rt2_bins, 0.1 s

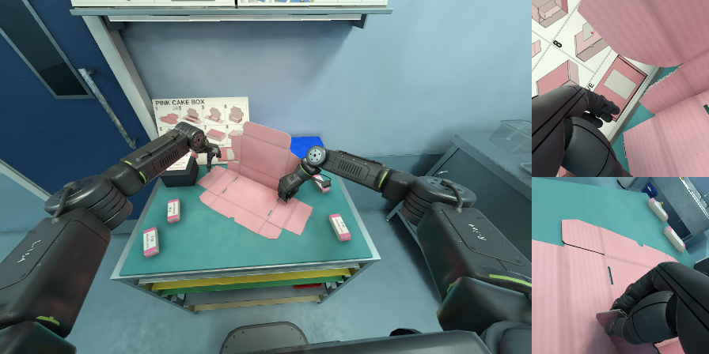R 535 -125 908, 7 2 -100, -24 97 0, 0, tips 13 35 105, 18 46 105, 3 43 106, -10 39 99, -22 40 91. L 704 158 961, -6 7 -100, -95 30 8, 81, tips 13 10 103, 17 -90 104, 3 -90 105, -11 -90 102, -24 -88 86. Base. Head -5 46. Camera 135 -7 1451, 69 -6 -72, -9 -100 0

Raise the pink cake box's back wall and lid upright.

0 128 128 128 128 128 128 254 128 128 128 128 128 128 128 129 129 128 128 128 128 128 128 129 126 118 128 129 129 0 128 128 128 128 128 128 128 128 128 128 128 128 128 128 128 128 128 128 128 128
